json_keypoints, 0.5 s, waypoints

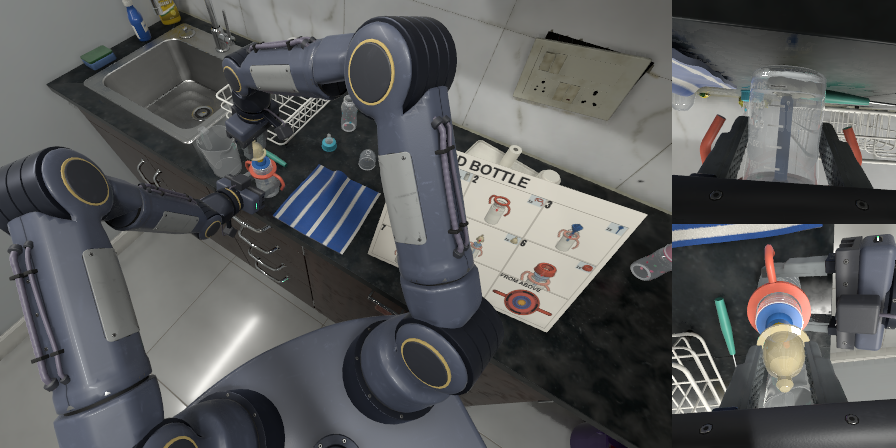R 603 -61 166, 20 12 -97, -53 85 0, 33. L 604 -65 51, 55 -75 -37, 80 59 0, 56. Base. Head -23 59. Camera 37 -26 716, 47 -20 -86, -39 -92 0
{"right": {"points": [579.1, -75.0, 282.6, 616.9, -83.2, 165.9, 588.9, -37.9, 165.8]}, "left": {"points": [537.8, 25.0, 95.3, 634.6, -42.0, 50.6, 573.5, -87.2, 50.8]}, "base": [0.0, 0.0, 0.000], "head": [-0.398, 1.029]}

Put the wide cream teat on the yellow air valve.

{"right": {"points": [578.7, -77.0, 277.5, 615.2, -82.4, 160.9, 590.5, -42.0, 160.9]}, "left": {"points": [537.4, 24.9, 94.5, 630.0, -44.7, 49.0, 576.9, -84.0, 49.1]}, "base": [0.1, 0.1, 0.001], "head": [-0.396, 1.028]}
